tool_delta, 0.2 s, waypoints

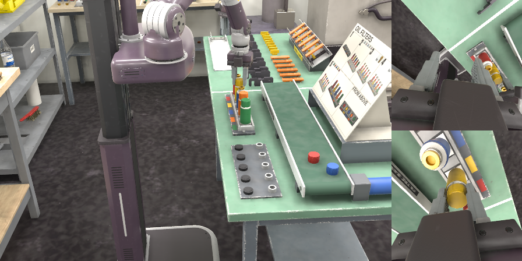R 153 709 1718, -1 100 -1, -95 -1 31, 33. L 128 572 1935, 1 100 1, 67 0 -74, 57. Base. Camera 1683, -2 47 88, 100 4 0

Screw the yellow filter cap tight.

R499500501500500501468 L500501500500500500500 B500500500
